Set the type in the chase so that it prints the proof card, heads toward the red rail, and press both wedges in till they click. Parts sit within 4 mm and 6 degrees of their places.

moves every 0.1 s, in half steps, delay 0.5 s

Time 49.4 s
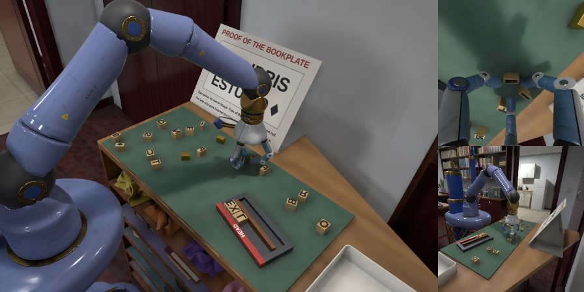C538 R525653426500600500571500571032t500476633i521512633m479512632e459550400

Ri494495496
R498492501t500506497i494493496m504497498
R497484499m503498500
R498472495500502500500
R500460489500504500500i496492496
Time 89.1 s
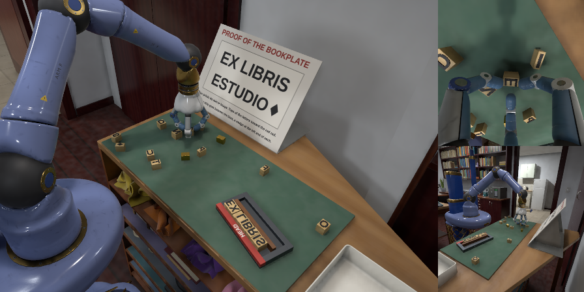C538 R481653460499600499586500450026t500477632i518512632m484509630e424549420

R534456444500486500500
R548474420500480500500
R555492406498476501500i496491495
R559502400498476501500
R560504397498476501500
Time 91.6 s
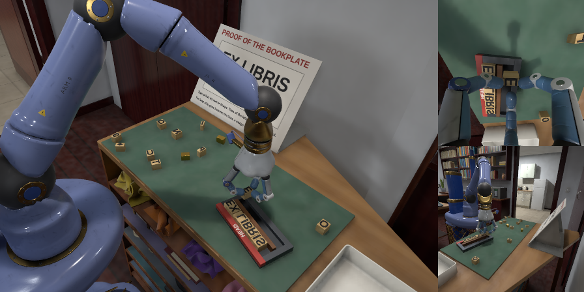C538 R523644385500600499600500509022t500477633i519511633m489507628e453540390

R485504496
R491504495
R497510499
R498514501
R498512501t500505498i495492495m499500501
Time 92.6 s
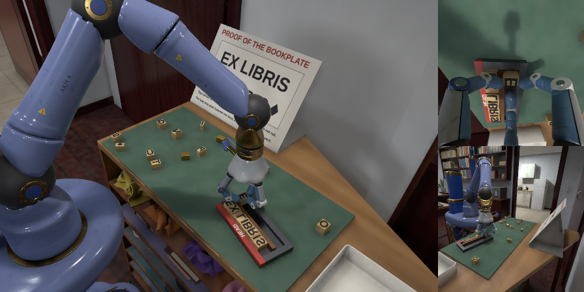C538 R521649385504600496600496505022t500477633i519511633m489507628e452540392

R500504500t500500499i500500501
R500502500t500499500i501500500m499501500
R500498500m499500500
R500486500t500498501i501500499m499501500
R500476500t500497501i502501500m498501500
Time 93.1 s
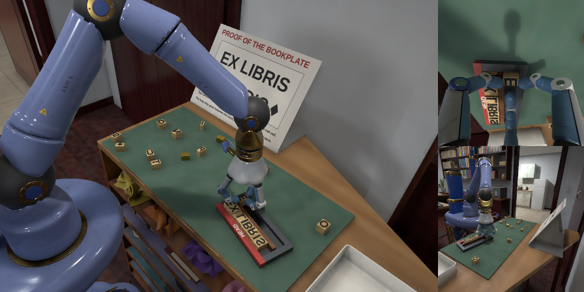C538 R520650385504600496600497505023t500477633i519511633m488507629e452540392

R495468504t500494500i505503500m491506502
R485468511500498500500t500496500m490506503
R465478524501496502500t500498499
R445492539501492502500m495502502e456480504
R424500555501490502500m497501501e445476504
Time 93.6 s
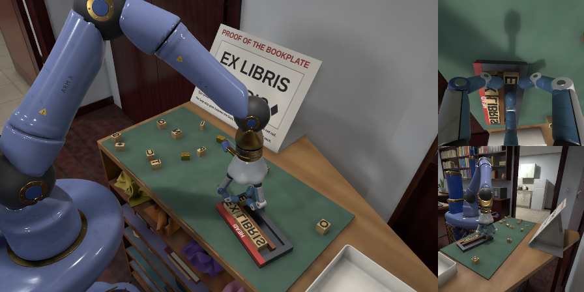C538 R520649385503600496600497505024t500477633i520511633m487507629e452540392

R409500566501488502500e437472497
R402498569501486502500e434472489
R399496568501486502500
R403498567501486502500
R403500567502486504500
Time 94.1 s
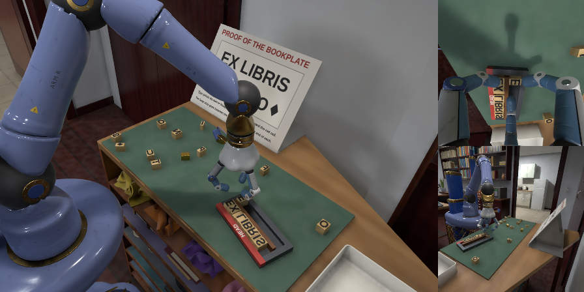C538 R513643390503600497600497508039t500472632i524514633m478513632e444535391

R403502567500486504500
R403502567501486502500
R402500569501486502500
R402498571502486504500
R401498572502486504500
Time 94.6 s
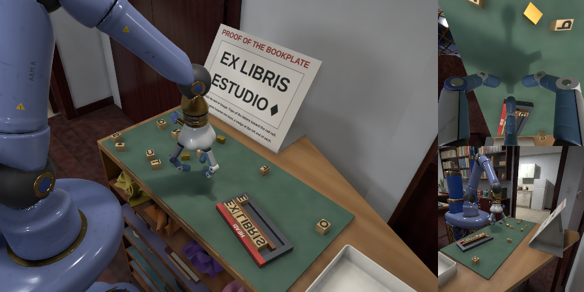C538 R488643408504600498598497520040t500472632i525514633m476514633e427528388

R400498570502486504500
R398498571502486504500
R402502571502486504500
R411508565501488502500e466512532
R424514555501490502500
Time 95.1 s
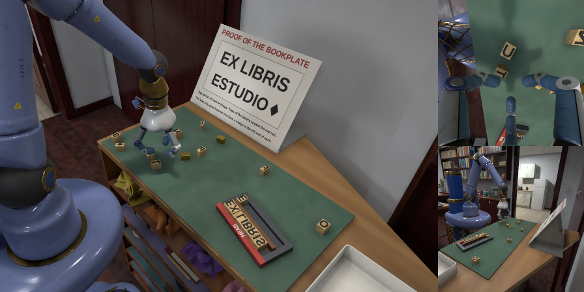C538 R462643426503600498595498533040t500472632i525514633m476514633e417526385

R443518538502492504500
R463518525
R484510514501498502500
hold
R500500500
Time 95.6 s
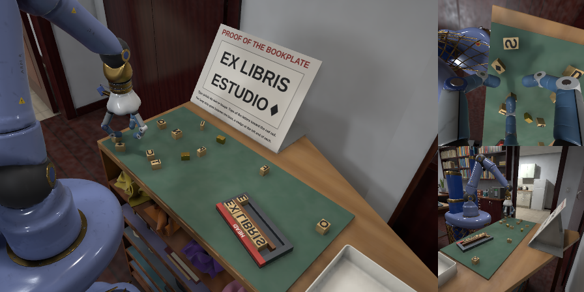C538 R436644445502600499590499544040t500472632i525514633m476514633e409528390

hold
R500502500
R502512499
R503524501
R501524502
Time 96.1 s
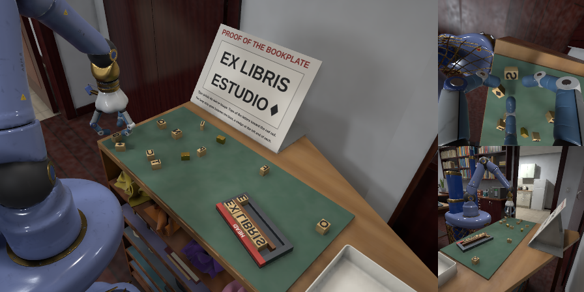C538 R427647451501600499588500548040t500472632i525514633m476514633e406530395

R501518502t500503500i497498499m502499500
R500510500t500506500i495497499m504498500
Rm504498500
R500500500i496497500m504498500
R500500500t500502500i496498500m504498500
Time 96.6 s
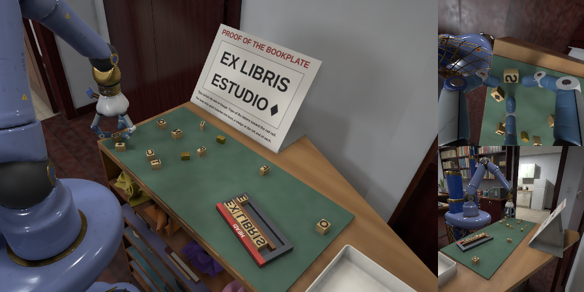C538 R427651451500600499588500548040t500472632i525514633m476514633e406531397

Rt500498500i499500500m501500500
Rt500500499i497498498m502499498
Rt500503497i495496496m504497496
R500498500t500506497i492495496m507496496
R500496500i493495496
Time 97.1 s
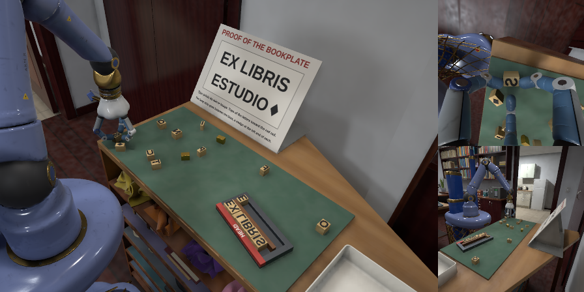C538 R427653451500600499588500548029t500477633i520512633m480511633e406532399

R499488498
R501478497i496493497
R507468495i497492497
R516458491500502500500
R535452476500506500500
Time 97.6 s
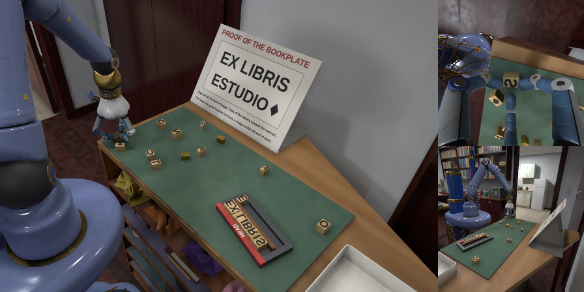C538 R427653451500600499588500548024t500477632i516513632m486508629e406532399

R558454457500508500500
R580472443500510500500
R595490432498512501500
R603498426497512499500t500506497i497491497
R603500426499512498500
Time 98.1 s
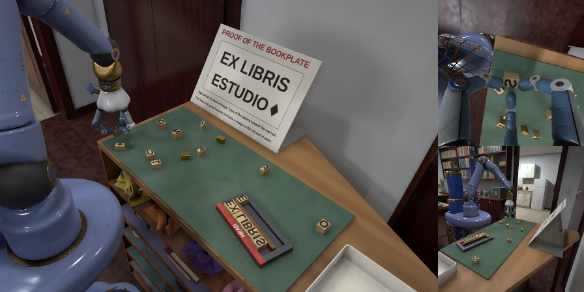C538 R430645450500600499588500547022t500477632i516513632m488507628e407529394

R603500426499512498500
R605498426497512499500
R605500426497512499500e525506513
R605502426499512498500
R607500425499512498500
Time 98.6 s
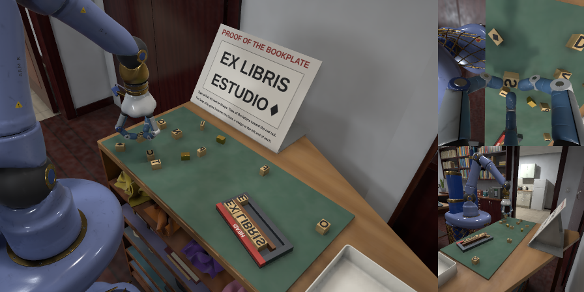C538 R452640433500600500592500538022t500477633i516512632m488507628e414525383

R607498425499514498500
R607500425497514499500
R607500425499512498500
R604500424499512498500
R603498422499512498500
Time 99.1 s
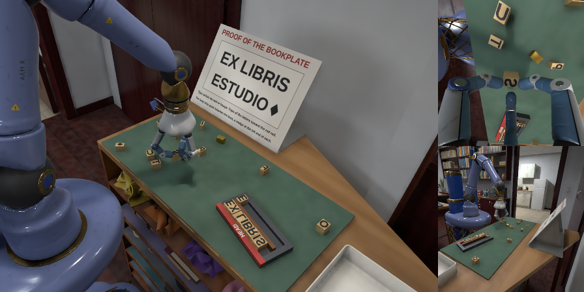C538 R480640413500600500596501527022t500477633i517512633m488507628e422526384

R593506433499512498500
R582516442499510498500e567538512
R560522458499506498500i497491496m500500501
R538520472499504498500
R516512486
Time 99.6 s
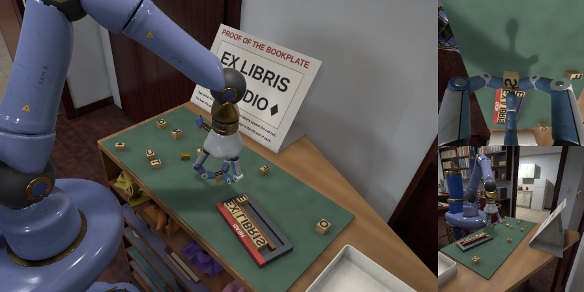C538 R508639393499600499599501516022t500477633i517512633m488507628e438532389

hold
R500500500
hold
R500500500499500498500
R498508501498504496500
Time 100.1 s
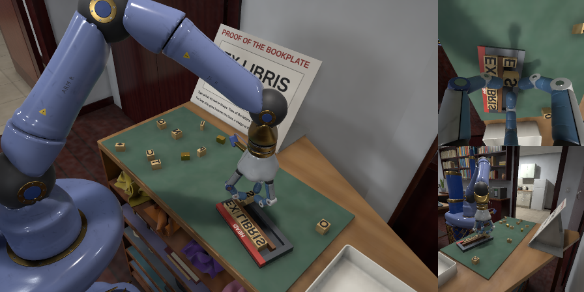C538 R524643381499600499600501509022t500477633i518511633m488507629e454541391

R497516499498506495500
R497518497498504495500
R495516498
R492510501
R490506502
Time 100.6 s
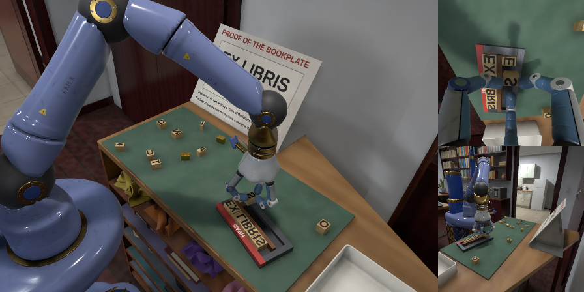C538 R525644381500600498600500509023t500477633i519511633m488507629e454541391

R492508501
R497510499
R498512501
R497510503i495492495
R497506503t500505498
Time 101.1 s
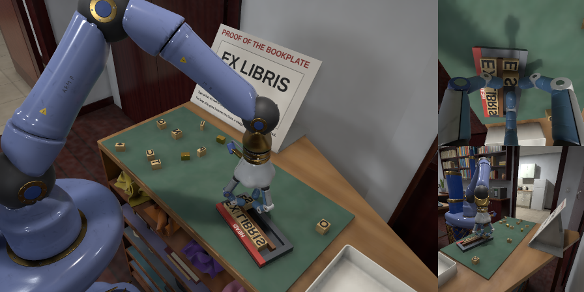C538 R523648381503600497600497506023t500477633i519511633m488507629e454541392

R499504503t500504498i496493495m498501500
R499502503t500502499i497495497m497502502
Rm497502502
Ri496495497m499501501
Rt500503498i495494496m501499499
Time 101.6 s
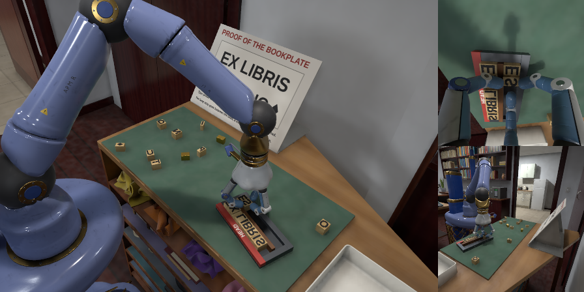C538 R522650381503600497600497506022t500478633i519512633m488507629e454541392

Rt500504498i494493496
Ri494493495m502498498
Rt500505498i493492495m502499499
hold
Rt500504498i495494496
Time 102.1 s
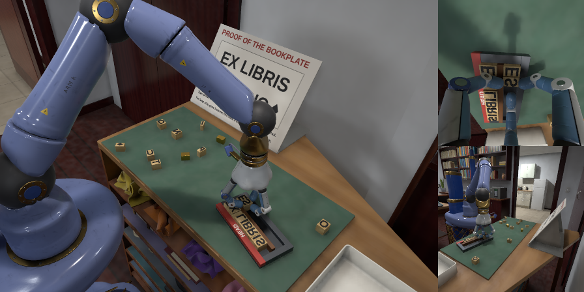C538 R522650381503600497600497506025t500478632i519512633m486509631e454542392

R500502500t500501499i499498499m499500500
Rt500499500i501500500
Rt500498500i502500500m498501500
R500496500t500499500i501500500m499501500
R500486500t500499501m499501500
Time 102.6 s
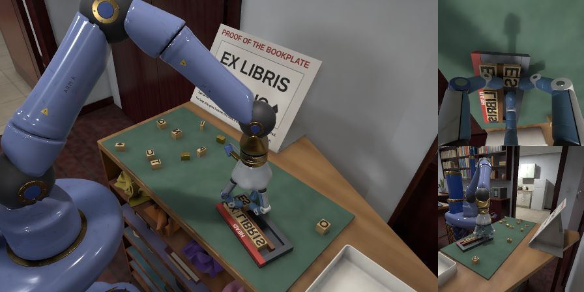C538 R522650382503600497600497506022t500477632i518512633m488507629e454542392

R500474500t500496501i504502500m494503501
R495466504500498500500t500495500i505502500m491505502
R487466510500496500500t500496500m491505503
R465476524503488501500
R443490538504478500500
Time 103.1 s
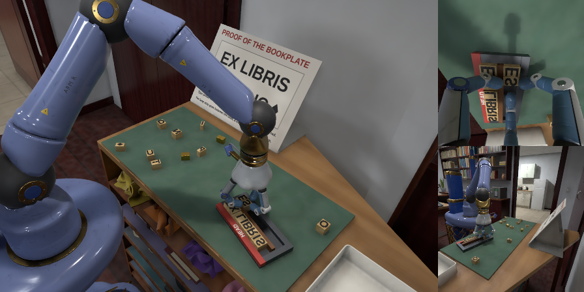C538 R522650382503600497600497506025t500477632i519512633m487508629e454542392

R418498553506470499500m498501501
R402500565508464499500
R399500568509462500500
R397500569510462502500
R398500566508462503500
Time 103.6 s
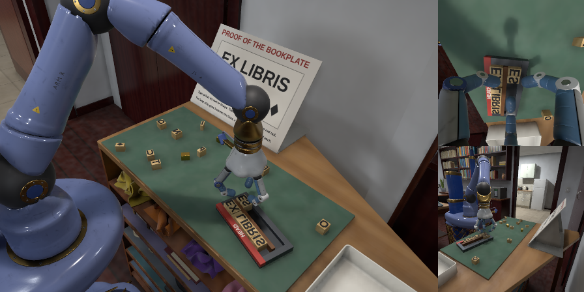C538 R517643385503600499599497513038t500472632i524514633m477513632e448537390

R396500567508462503500
R398498566508462503500
R402498565509462505500
R410508559509466505500
R421518554507470506500
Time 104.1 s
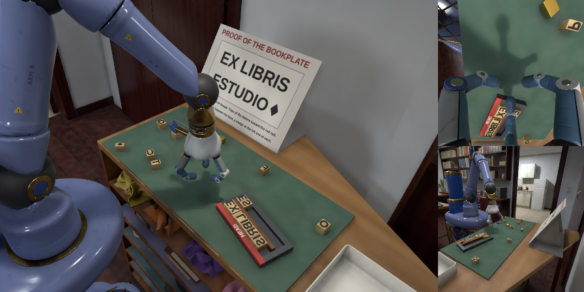C538 R492643403503600507590494544040t500472632i524514633m476514633e432528383

R441520539504478505500
R461516526503486503500
R481510512503494503500
hold
hold
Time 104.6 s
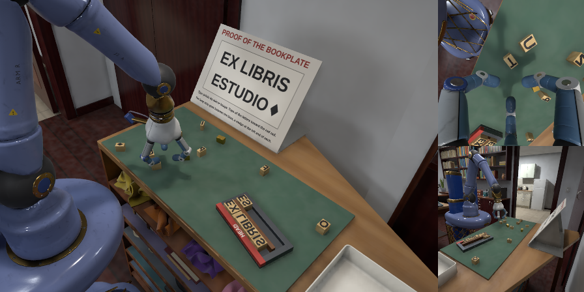C538 R466644420498599514570492571040t500472632i524514633m476514633e422524376

hold
hold
R500512500
R500522500e504508524
R502522499
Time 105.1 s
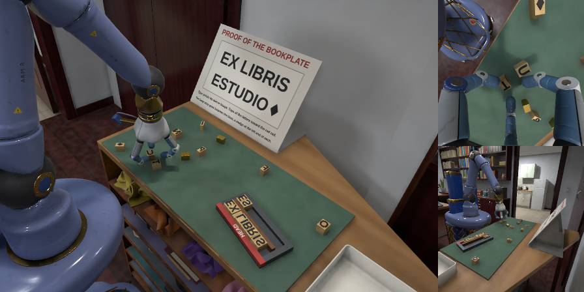C538 R459647425495599516564491577040t500472632i524514633m476514633e422525379

R500518500t500504500i498498500m502499500
R500510500t500506500i496497500m504498500
R501506502i496497500m504498500
R500502500t500503500i496497500m504498500
Rt500503500i496497500m504498500
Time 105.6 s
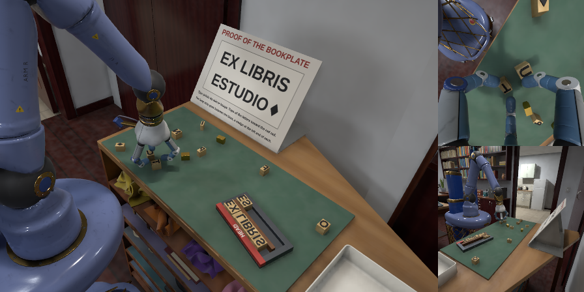C538 R459650425494599516564492577040t500472632i524514633m476514633e423525381

Rm504498500
Rt500499499i498499499m502499499
Rt500501498i497499497m504496496
R500498500t500503497i495497496m507495495
R502496499t500505497m506495496
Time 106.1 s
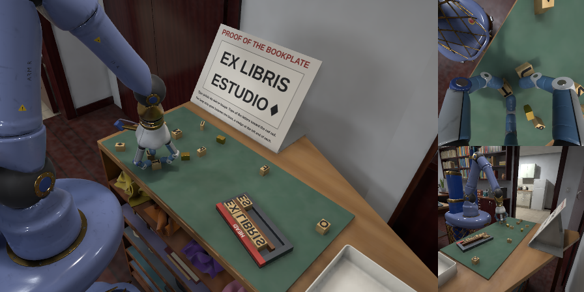C538 R459653425494599516564491577029t500477633i519511633m480512633e424526384

R503488501t500507497i495497498m506494497
R502480499
R505468498500506500500m504492497
R514458492500516500500
R529454481500536500500
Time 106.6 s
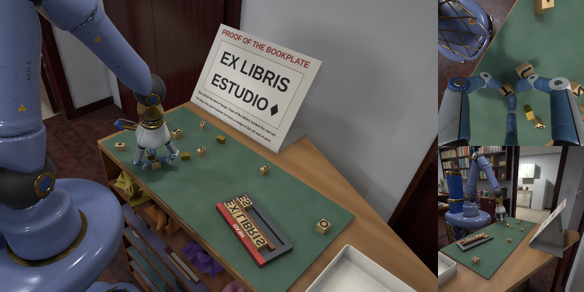C538 R459652425494599516564491577024t500477632i514508630m483512632e424526383

R545460467500560500500
R563474455500584500500t500505497i501501501m503491496
R574490446498598501500
R578496444498604501500t500504498i502501501m502492497
R579498446497606499500
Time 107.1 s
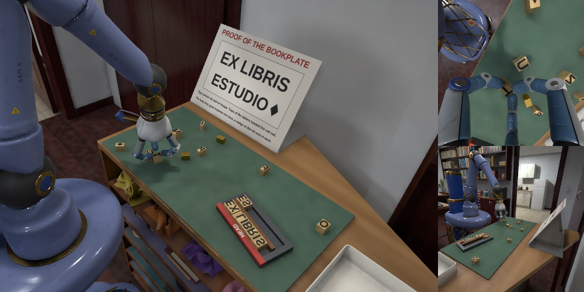C538 R461645424496599516570491571021t500478633i510506628m483513633e421524378

R580498443499608498500
R580500443499606498500t500505497
R581502445497606499500e518516556
R581504445497606499500t500506497i499500500m505493496e523524573
R583502444497608499500m505492496
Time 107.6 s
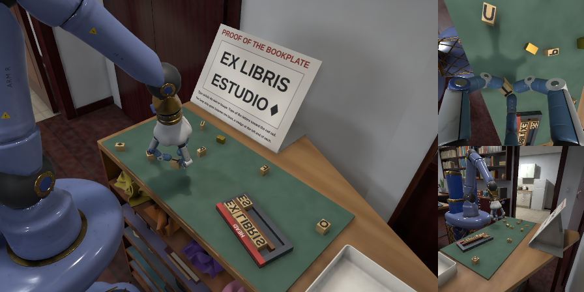C538 R479640411508599514600492497022t500477633i511506629m482512633e421523371

R583502444499606498500i498499499
R583502446498606496500
R582504449497604497500
R574508450497596499500i501500500
R563516455499582498500t500505497
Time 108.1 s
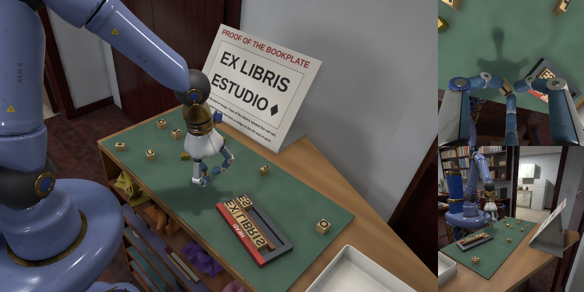C538 R500640396515599501553492415023t500477633i512507629m481511633e426527382

R546518467499560498500i501501501m504493496
R530516478499538498500
R515510489499518498500
R505502496501506497500
hold
